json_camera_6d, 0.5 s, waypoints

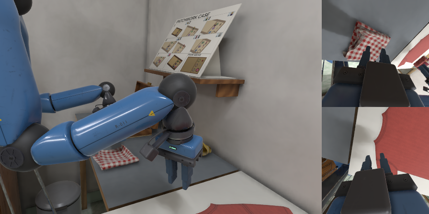R 45 175 474, 6 91 40, 84 18 -52, 28. L -176 139 834, 28 95 -12, 74 -29 -60, 30. Base. Camera 420, 6 -97 -24
{"right": {"position": [0.045, 0.175, 0.474], "rotation": [0.544, -0.369, 0.754, 0.837, 0.176, -0.518], "gripper": 0.028}, "left": {"position": [-0.176, 0.139, 0.834], "rotation": [0.609, -0.084, 0.788, 0.741, -0.293, -0.604], "gripper": 0.030}, "base": [0.000, 0.000, 0.000]}

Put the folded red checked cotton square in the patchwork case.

{"right": {"position": [0.045, 0.175, 0.474], "rotation": [0.544, -0.370, 0.753, 0.837, 0.176, -0.518], "gripper": 0.028}, "left": {"position": [-0.105, 0.153, 0.790], "rotation": [0.249, -0.211, 0.945, 0.968, 0.085, -0.236], "gripper": 0.030}, "base": [0.000, 0.000, 0.000]}
